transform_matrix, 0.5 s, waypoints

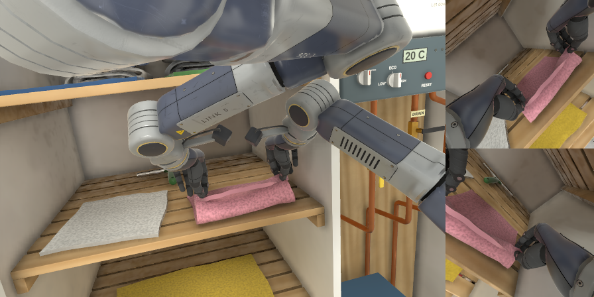R 527 -54 1011, 23 -13 -96, 97 9 22, 1, tips 15 42 122, 21 58 125, 4 56 124, -12 53 122, -28 55 109. L 511 140 1011, 20 -13 -97, -93 30 -23, 0, tips 15 -44 121, 21 -54 124, 4 -56 125, -12 -52 122, -27 -54 109. Camera -63 186 1249, 95 -17 -25, -21 -97 -11
right matrix: -0.055 0.971 0.232 0.527 0.988 0.086 -0.127 -0.054 -0.143 0.223 -0.964 1.011; gripper: 0.001; thumb: 0.015 0.042 0.122; index: 0.021 0.058 0.125; middle: 0.004 0.056 0.124; ring: -0.012 0.053 0.122; little: -0.028 0.055 0.109
left matrix: -0.318 -0.926 0.202 0.511 -0.946 0.298 -0.127 0.140 0.057 -0.232 -0.971 1.011; gripper: 0.000; thumb: 0.015 -0.044 0.121; index: 0.021 -0.054 0.124; middle: 0.004 -0.056 0.125; ring: -0.012 -0.052 0.122; little: -0.027 -0.054 0.109

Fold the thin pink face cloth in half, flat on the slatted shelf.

right matrix: 0.006 0.926 0.376 0.604 0.985 0.060 -0.164 -0.051 -0.174 0.372 -0.912 0.982; gripper: 0.000; thumb: 0.016 0.046 0.121; index: 0.021 0.054 0.124; ring: -0.012 0.054 0.122; little: -0.028 0.056 0.109
left matrix: -0.288 -0.899 0.331 0.593 -0.950 0.226 -0.215 0.143 0.118 -0.376 -0.919 0.982; thumb: 0.016 -0.047 0.120; index: 0.021 -0.052 0.123; middle: 0.004 -0.055 0.124
